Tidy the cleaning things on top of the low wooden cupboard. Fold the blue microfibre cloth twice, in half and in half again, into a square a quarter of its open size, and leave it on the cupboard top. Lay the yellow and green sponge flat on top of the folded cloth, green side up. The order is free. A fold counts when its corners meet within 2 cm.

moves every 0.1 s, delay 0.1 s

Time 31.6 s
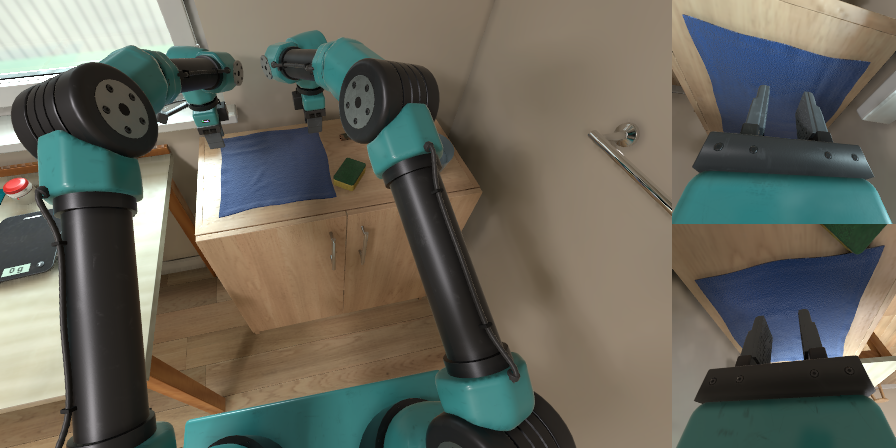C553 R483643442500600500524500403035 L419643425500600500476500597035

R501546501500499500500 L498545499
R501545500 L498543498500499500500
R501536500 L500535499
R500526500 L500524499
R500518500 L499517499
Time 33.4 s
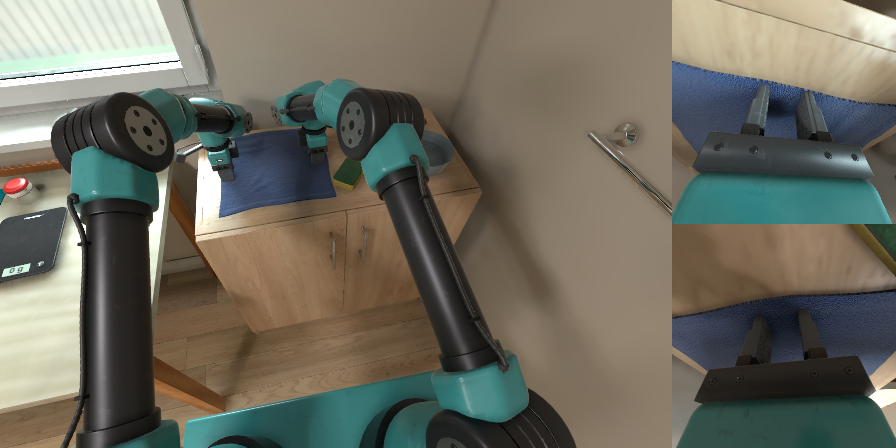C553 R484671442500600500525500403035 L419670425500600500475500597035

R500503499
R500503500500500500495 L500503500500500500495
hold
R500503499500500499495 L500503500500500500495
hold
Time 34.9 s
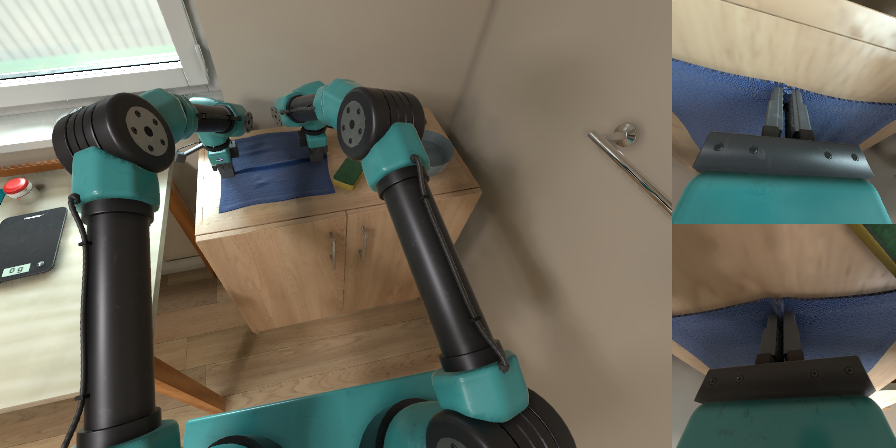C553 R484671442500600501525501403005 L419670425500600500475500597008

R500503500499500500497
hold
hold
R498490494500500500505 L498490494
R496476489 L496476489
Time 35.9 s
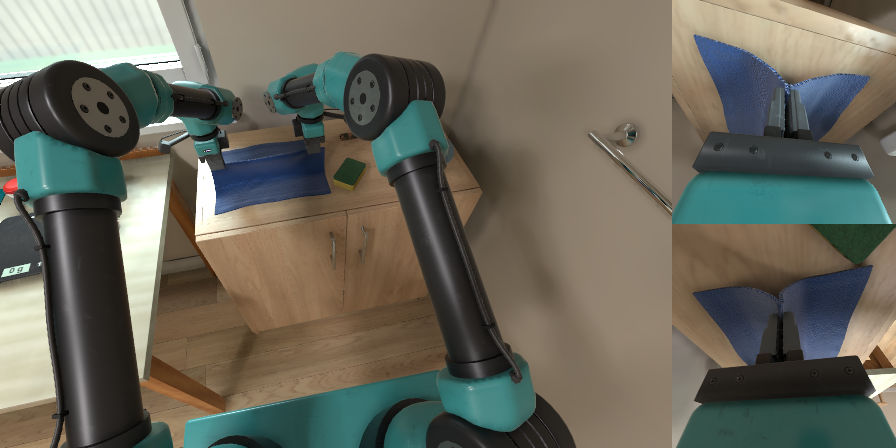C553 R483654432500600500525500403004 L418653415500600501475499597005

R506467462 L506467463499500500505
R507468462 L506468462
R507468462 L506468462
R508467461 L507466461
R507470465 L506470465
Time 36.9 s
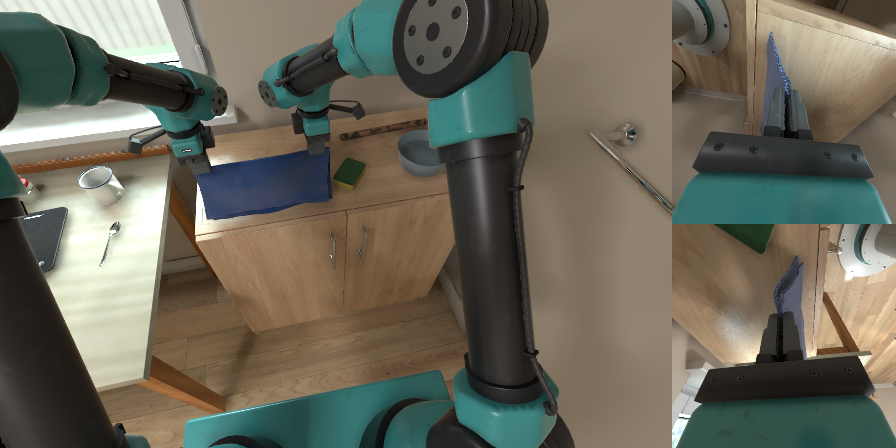C553 R486634408500600500525500403004 L421633391500600500475500597005

R490525538 L490525537
R491525537 L490525537
R491526536 L491526536
R491529535 L491529534
R491531533 L492531532
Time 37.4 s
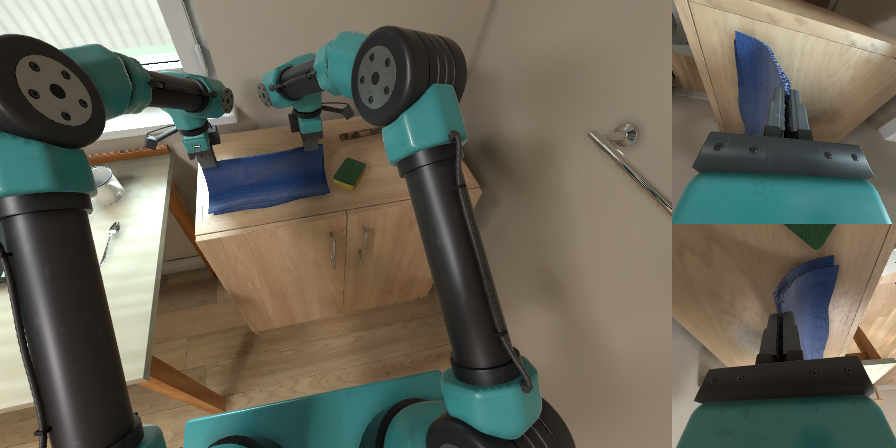C553 R481648427500600499525499403004 L416647410500600499475501597005

R492532532 L492533533
R493531530 L492531530
R493527525 L493527525
R494521519 L495521519
R496519517 L496519517
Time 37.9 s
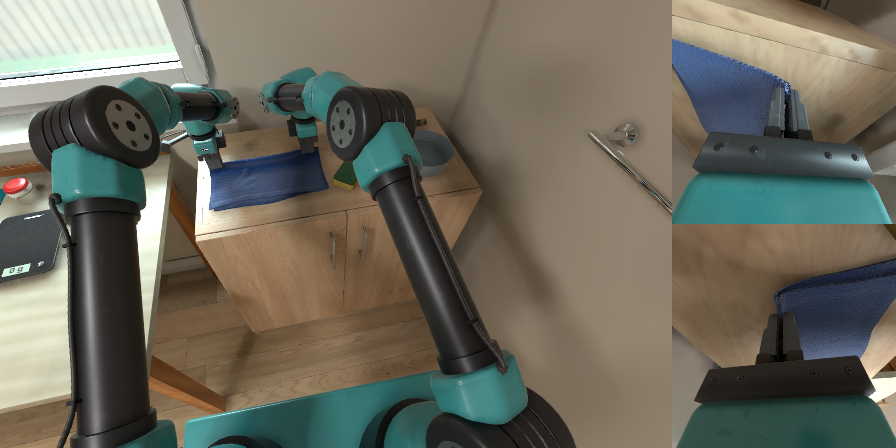C553 R477663443500600500525500403004 L412662426500600500475500597005

R497517514 L496516514
R498510509 L498510508
R499503503501500500526 L499503503501500500525
hold
L500500500500500500500
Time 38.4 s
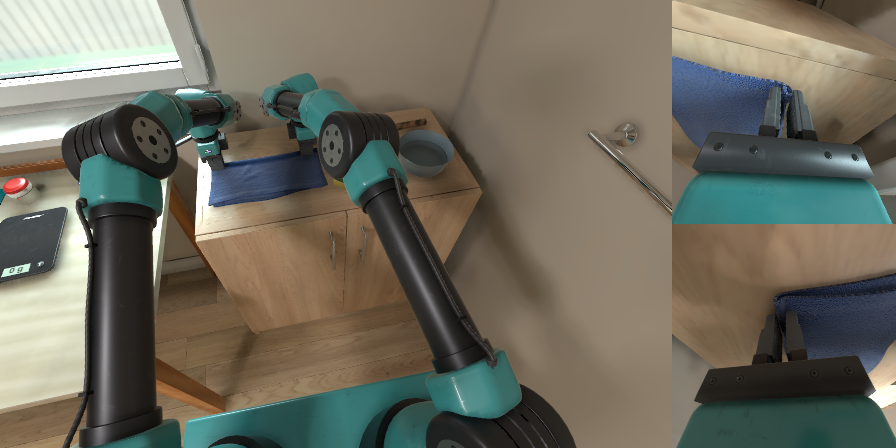C553 R476669448500600500525500403014 L411668431500600500475500597016

hold
hold
hold
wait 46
R500485500 L500484500
R501471500500499500504 L501469499500501500500
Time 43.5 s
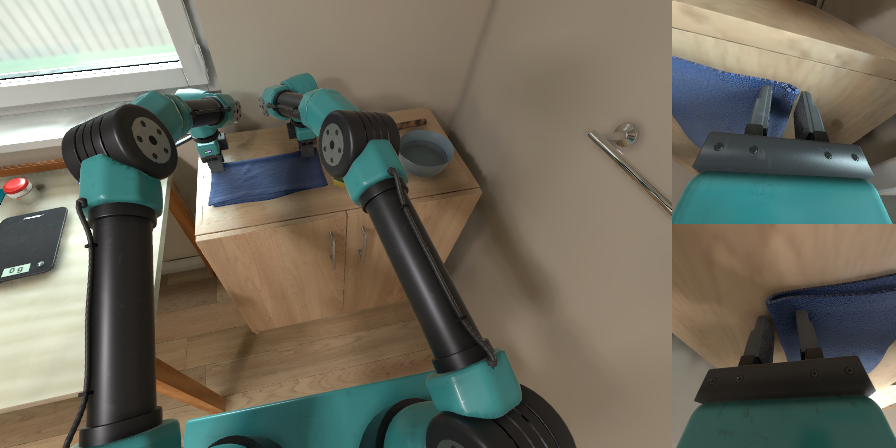C553 R476669447500600500525500403030 L411668430500600500475500597030

R510464497500496500500 L507464498499507499500
R522469493499493500511 L514472495498514497500
R536471489500488500500 L523475493497522495500
R545476485500484500509 L529480491496528494500
R550478483499483500500 L531482489496531494500
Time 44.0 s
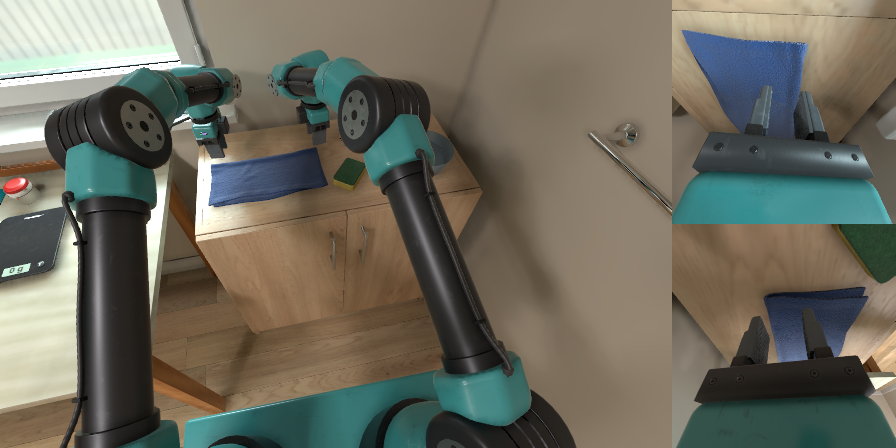C553 R487652444500600501539500408048 L418652428505600496501504600030

R549480483499483500510 L531483489496532494500
R549480483500483500500 L531484489496532494500
R550479483500483500509 L531483489496531494500
R549479483499483500500 L530483489496531494500
R551479483499482500509 L531482489496532493500
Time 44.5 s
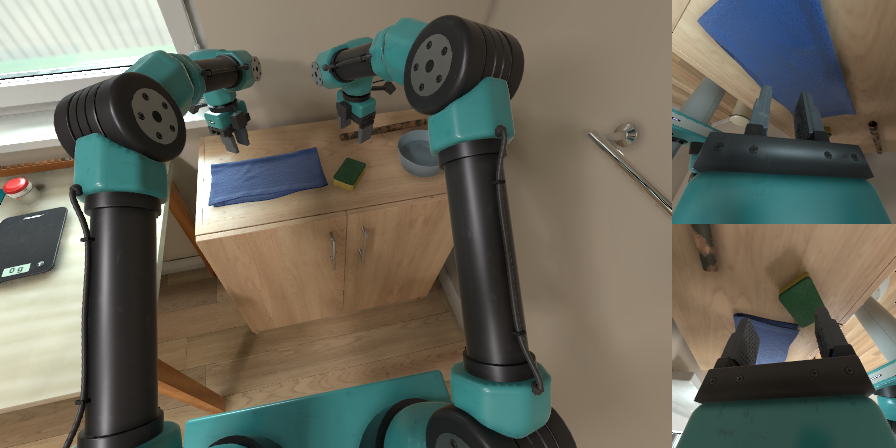C553 R515640435500600500567500425070 L435642422510598485557507582030

R549480484499483500500 L530482489496531493500
R550479483499483500510 L530482489496531494500
R550479483500483500500 L530483489496532494500
R546481485500484500500 L527484490496529494500
R528489491499490500500 L517490494497518496500
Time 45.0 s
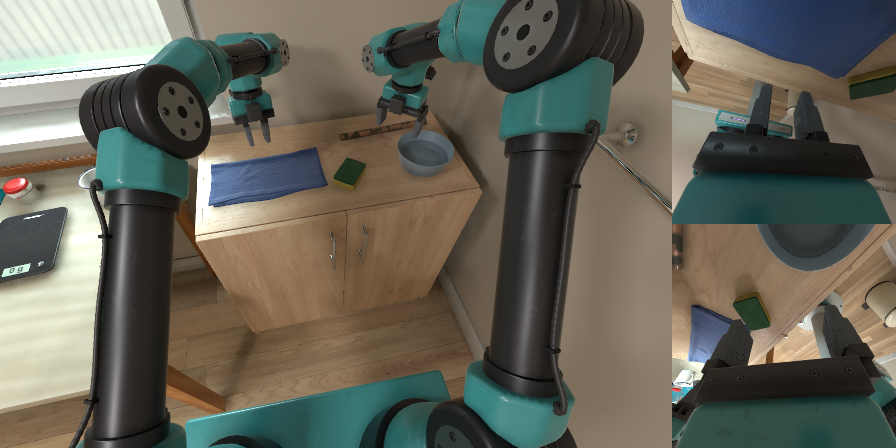C553 R542629426500600500587500451089 L452632416509596472594501535030

R509496497 L506497498499506499500
hold
hold
R499501500 L512515508504499501500
L525528516509499502500
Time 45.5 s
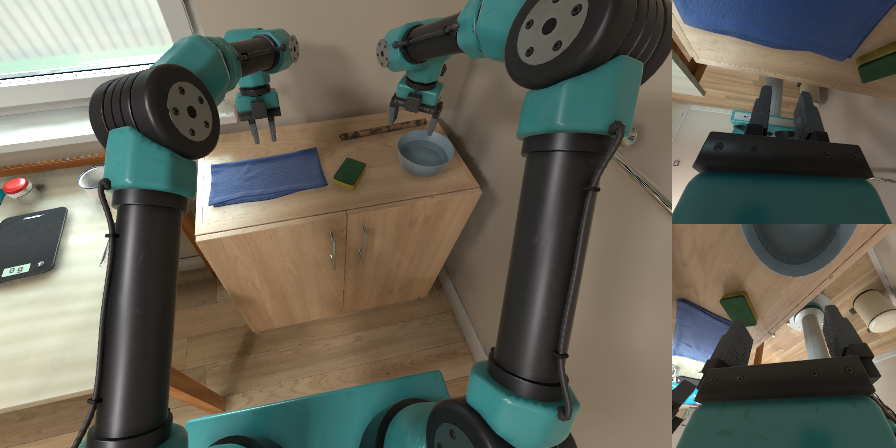C553 R546627424500600499590500456089 L455631415507595471597500525030

L532535518510500503500
L530533518510500503500
L532535518511500502500
L531534518511499502500
L530534517511499503500
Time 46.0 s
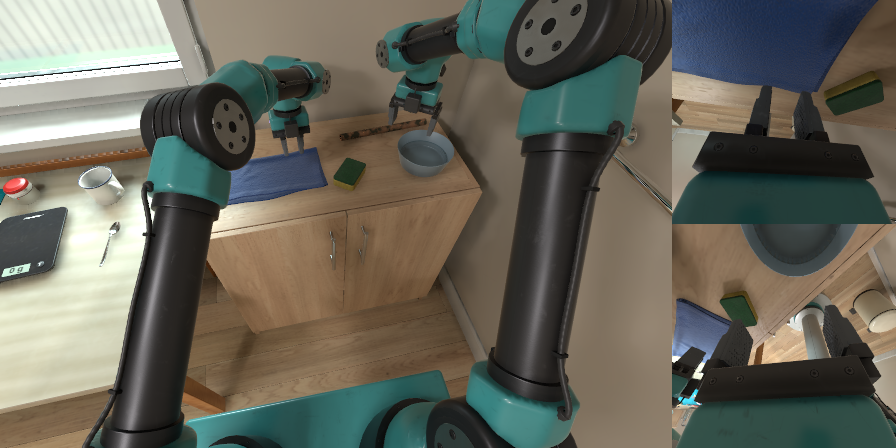C553 R546627424500600499590500456089 L472649425503599489597500525030

L525534515510499502500
L517530510507500501500
L508524505
L503522502
L501520500
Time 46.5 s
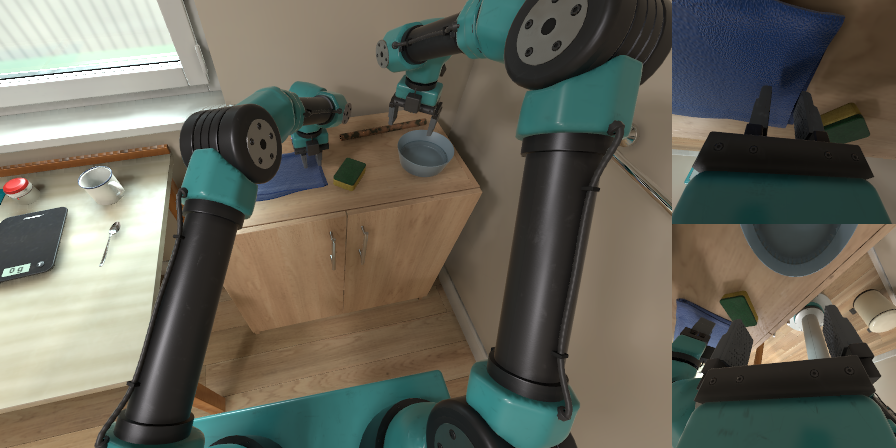C553 R546627424500600499590500456089 L481665431500600500597500526030

L500512500
L500504500
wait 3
L500502500
L500503500
hold
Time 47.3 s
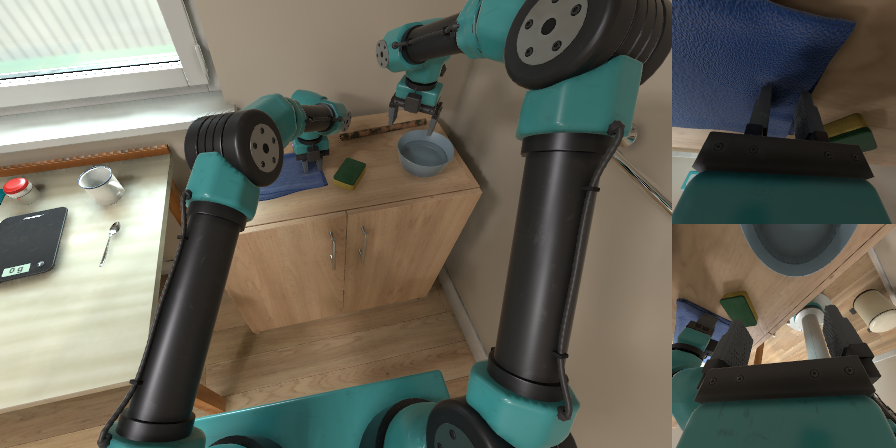C553 R546627424500600499590500456089 L481669431500600500597500526030

hold
L500503500
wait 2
L499502500500500500495
L497503499
L495503498500500500495
L493503498
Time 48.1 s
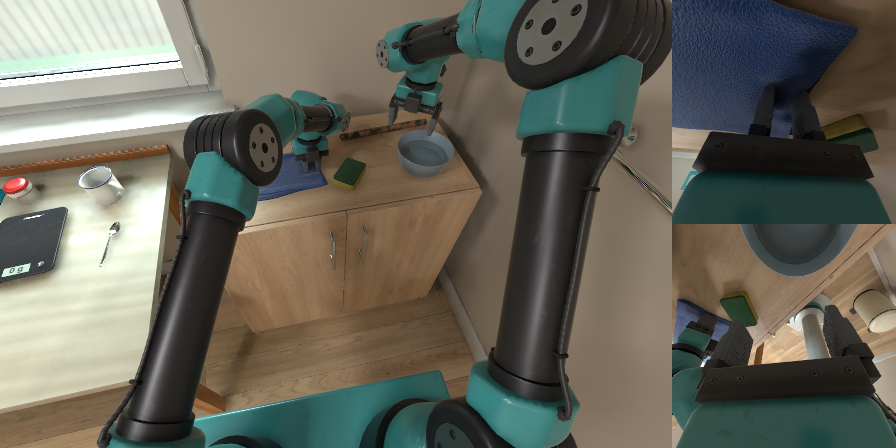C553 R546627424500600499590500456089 L480670431500600501597500526021

L493503498499500500495
L495503498
L498504499500500500495
hold
L499504500500500500497
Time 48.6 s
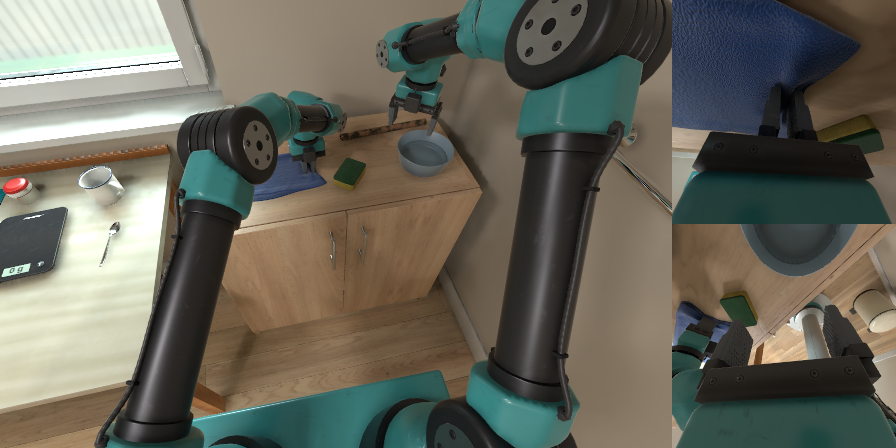C553 R546627424500600499590500456089 L478670430500600501597499526012

hold
L499504500499500500497
hold
hold
L492491498
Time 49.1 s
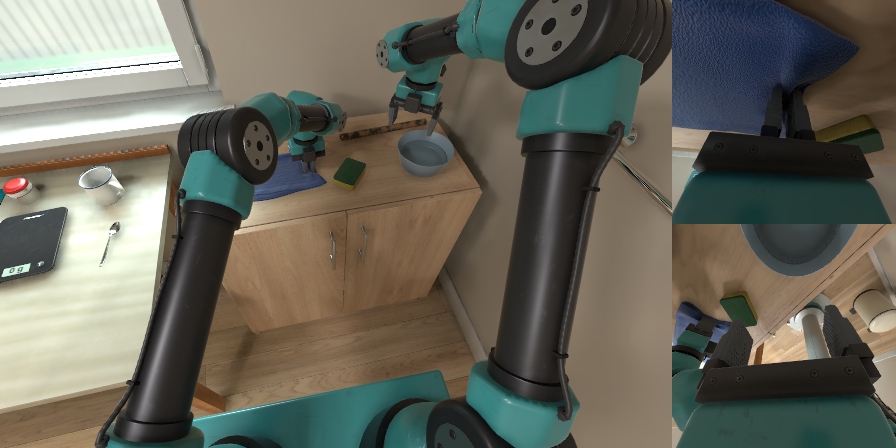C553 R546627424500600499590500456089 L478669430500600500597500526009

L484478495500499500497
L479470495501499499500
L477468494501500497500
L473469493502500493500
L468469492503500489500
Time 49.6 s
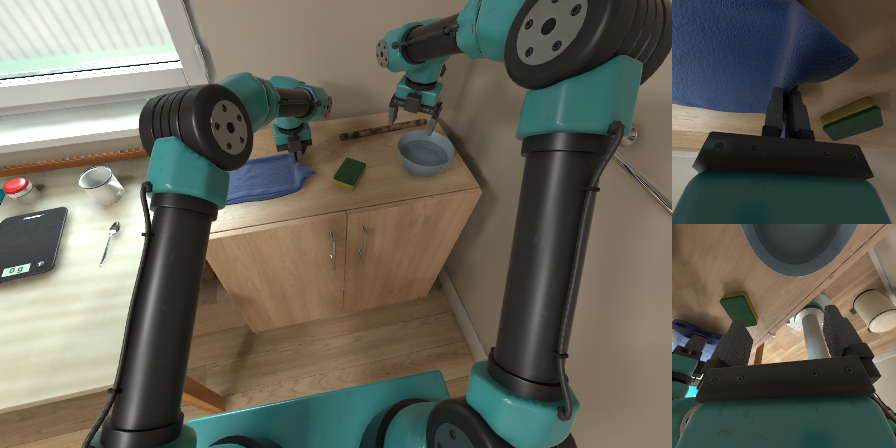C553 R546627424500600499590500456089 L469657427504600501596496526008

L465470491503500487500
L465472490503500487500
L465481491504500485500
R498501500 L466492491504500484500
R487506497 L467503492504500483500
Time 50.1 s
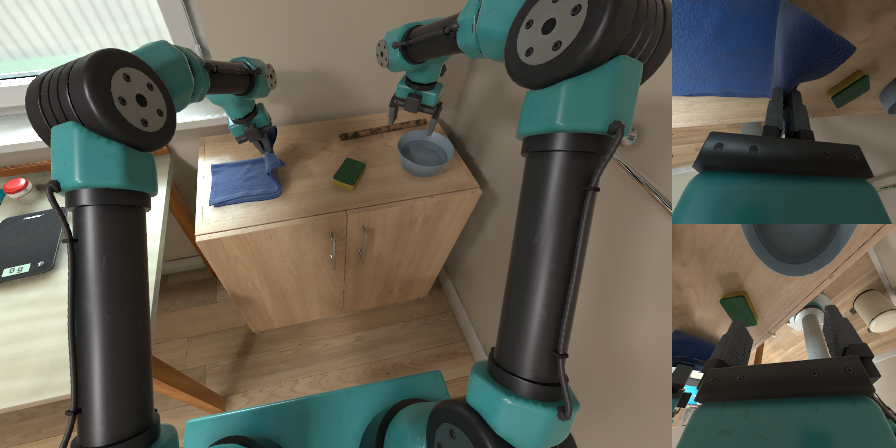C553 R546627424500600499590500456089 L450644422529595509592470525007

R474512494 L468509492504500482500
R468516493 L470514492504500482500
R468516493 L470514492505500482500
R468516493 L472515493505500484497
R468516493501500500500 L475516494504500486500
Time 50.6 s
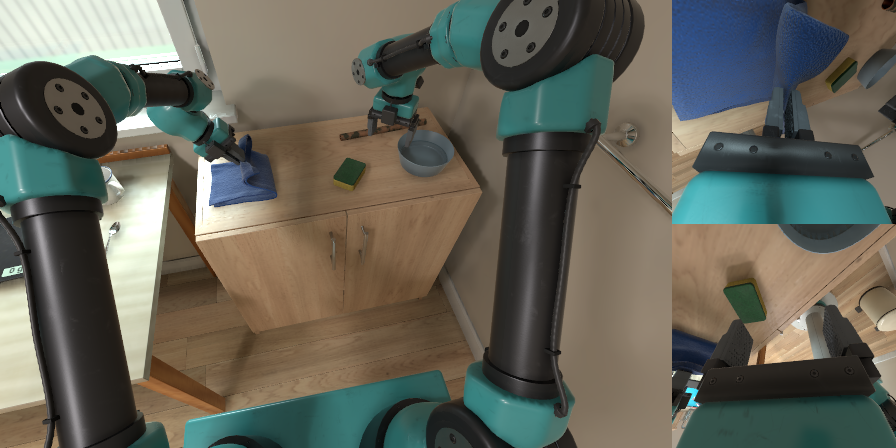C553 R532634421500600499590500456089 L433649418557580516577440521007

R468516493 L480518495502500489500
R468516493 L482519495502500491500
R468516493 L484519495502500492500
R468515493 L484519495502500493500
R468516493 L485520496502500493500
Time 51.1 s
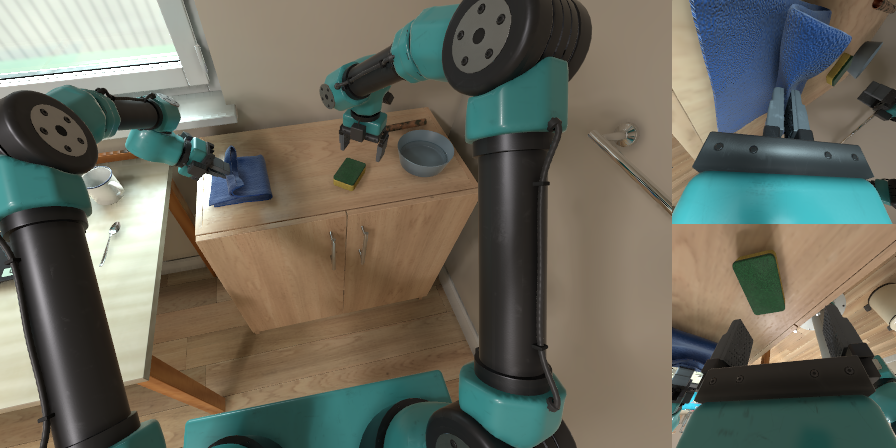C553 R514643417500600500590500456089 L423659415571568520565426518006

R470515493 L485518496502500493500
R482509496 L490511498501500495500
hold
R500500500500500500500 L500500500
hold
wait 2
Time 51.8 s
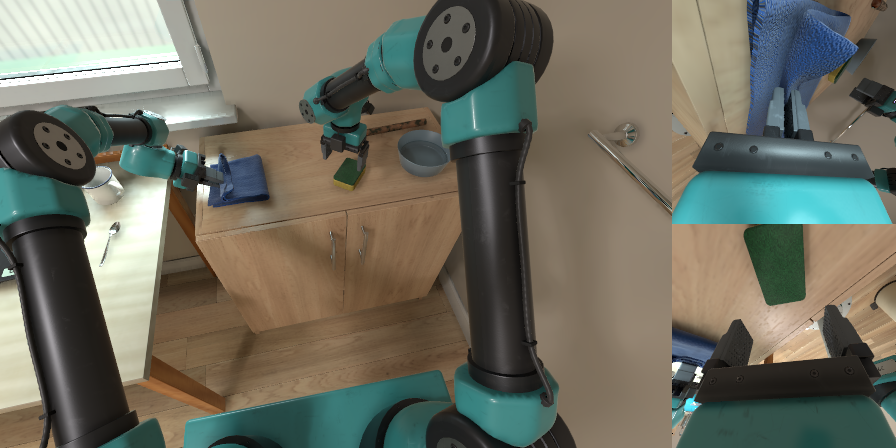C553 R504648415500600500590500456089 L418665414576561521559421516006

hold
R504512508 L503496501500500500540
R508524517 L506492502
R510530520 L507491502
R509529517 L504492501
R506526512 L495490498
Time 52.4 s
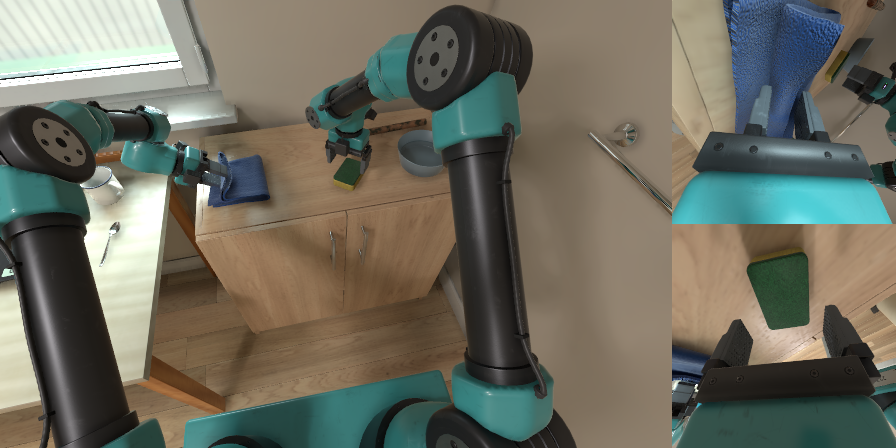C553 R508658421500600500590500456089 L420662415576562521559421516035

R503522506 L486486496
R501519502 L481484495
R500518501501500500460 L480484495
R499511500500500500460 L476481494
R500504499500500500460 L474479492
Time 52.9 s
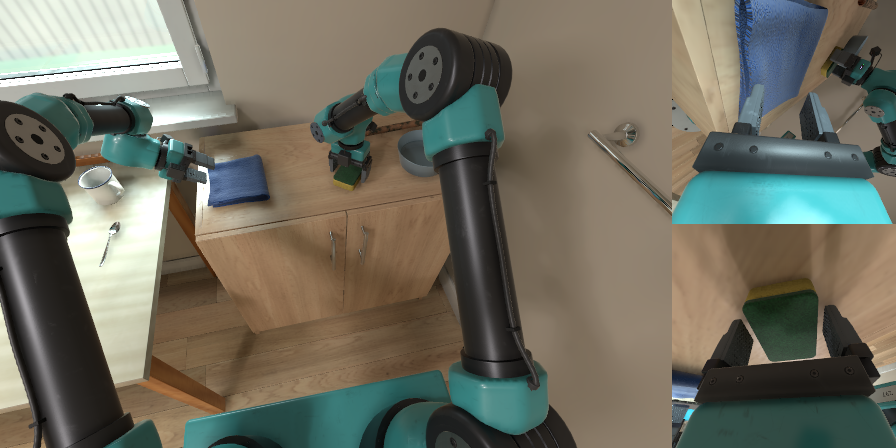C553 R509669424500600500590500456083 L412654412576562521559421516046

R500500500500500500465 L471477489499500503500
L471477485498500506500
L472476480497501510500
L474478476496501514500
L476480475495500517500
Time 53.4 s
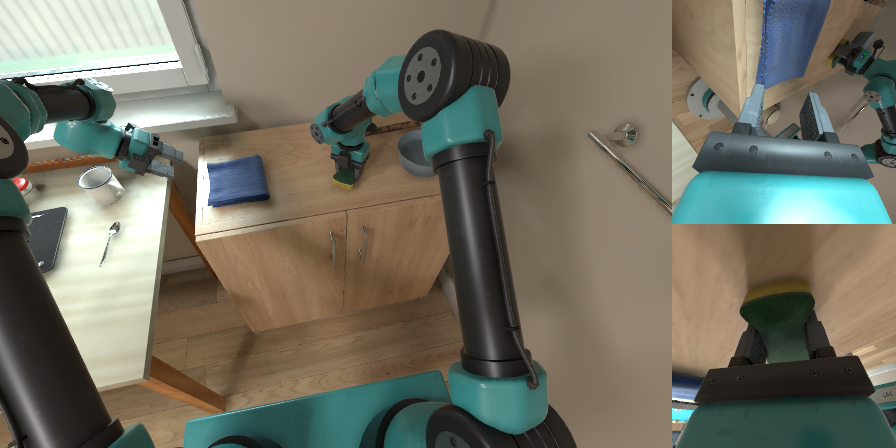C553 R509669424500600500590500456046 L396642404569570519568429518046

R500497500 L476480475495500517500
R500482500 L475479474495501517500
R500465500 L474479473495501518500
R500458500 L475480474495500517500
R500459500 L474478473495500517500
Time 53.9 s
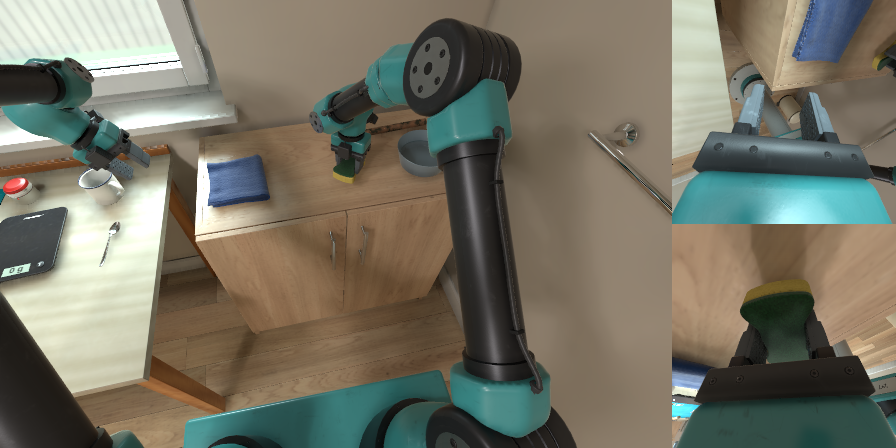C553 R509659424500600500590500456046 L383631390543590511587456523046

R500476500 L475479474495501517500
L477480475496501516500
L486488485497500510500
L496496495499500504500
hold
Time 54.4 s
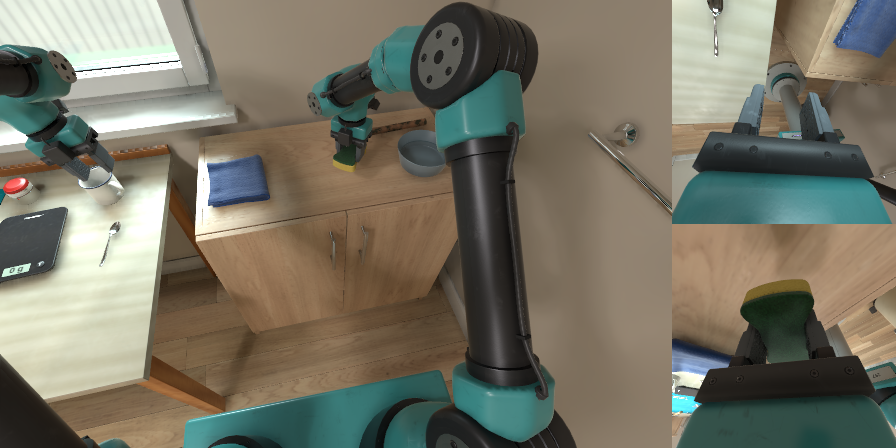C553 R509651424500600500590500456046 L372622378520598505594479525046

R500499500 L500500500
R496499500500499500500
R477499499500494500500
R457499497500489500500
R447499496500487500500
